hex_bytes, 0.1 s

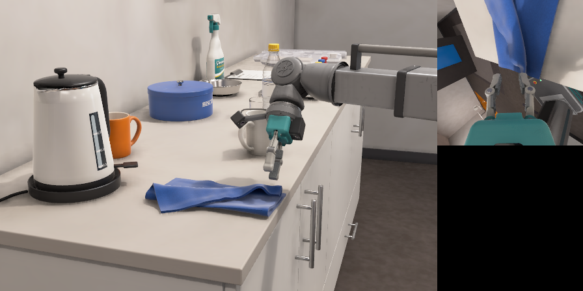R 93 336 953, -25 76 -60, 31 66 69, 30. Camera 396, 0 29 96, 100 1 0

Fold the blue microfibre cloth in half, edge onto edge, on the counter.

8FB7968538217AF7A692F
